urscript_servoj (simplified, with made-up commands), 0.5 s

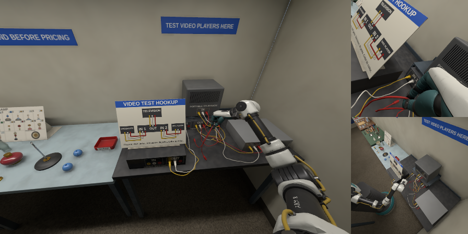R joints 29 57 88 82 -75 -19, 526 -461 243, 12 21 -97, 91 37 19, 0, tips 15 44 125, 17 50 125, 7 45 63, -10 43 56, -22 42 51. Torso joints 367. Base. Head -21 32. Camera 87 -39 688, 77 -31 -56, -37 -93 1
servoj([0.5074, 1.0026, 1.5396, 1.4267, -1.3011, -0.3297])
rq_move(255)
set_thumb([0.015, 0.044, 0.125])
set_index([0.017, 0.050, 0.125])
set_middle([0.007, 0.045, 0.063])
set_ring([-0.010, 0.043, 0.056])
set_little([-0.022, 0.042, 0.051])
set_torso([0.367])
set_base([0.000, 0.000, 0.0000])
set_head([-0.3738, 0.5646])

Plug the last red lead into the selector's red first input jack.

servoj([0.6234, 0.9390, 1.5474, 1.3023, -1.3750, -0.3103])
set_thumb([0.017, 0.064, 0.117])
set_index([0.021, 0.032, 0.117])
set_ring([-0.011, 0.044, 0.056])
set_little([-0.021, 0.042, 0.051])
